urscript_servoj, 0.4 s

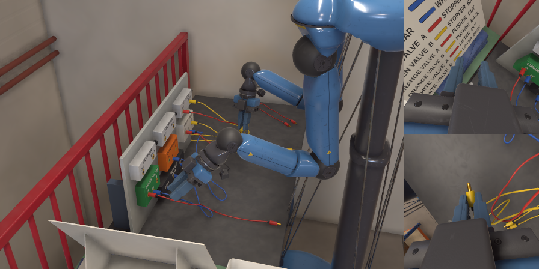R joints 4 -15 128 17 -110 -69, 345 -175 208, 6 26 -96, 95 -32 -2, 12. L joints 27 -16 136 -1 -72 1, 429 398 308, 65 35 -67, 47 -88 0, 28. Torso joints 806. Base. Camera 32 1381 1157, 25 -81 -53, -96 -28 -3
servoj([0.0707, -0.2536, 2.2358, 0.2880, -1.9202, -1.2045]) # right
rq_move(221) # right
servoj([0.4747, -0.2813, 2.3745, -0.0148, -1.2596, 0.0183]) # left
rq_move(179) # left
set_torso([0.806])
set_base([0.000, 0.000, 0.0000])

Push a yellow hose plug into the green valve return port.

servoj([-0.2259, -0.1995, 2.1489, 0.1896, -1.9203, -0.4944]) # right
rq_move(255) # right
set_base([0.000, 0.000, -0.0005])
